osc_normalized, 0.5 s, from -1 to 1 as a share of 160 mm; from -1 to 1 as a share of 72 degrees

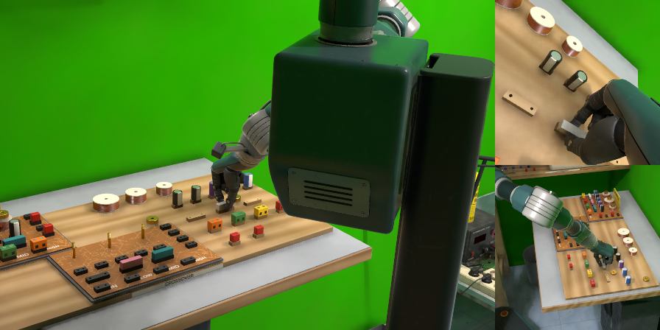R 390 -476 32, 0 0 -100, 85 -53 0, 0, tips 15 35 124, 17 57 126, 7 44 72, -10 40 64, -21 39 57. Base. Camera -150 931 705, 31 -88 -36, -94 -35 4

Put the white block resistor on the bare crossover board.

[0.008, 0.019, 0.230, 0.000, 0.000, 0.000, 1.00, 0.000, 0.000, 0.000, 0.000, 0.000, 0.000, 0.000, 0.001, -0.031, 0.001, 0.005, -0.030, -0.001, 0.006, -0.023, 0.000, 0.000, 0.000]
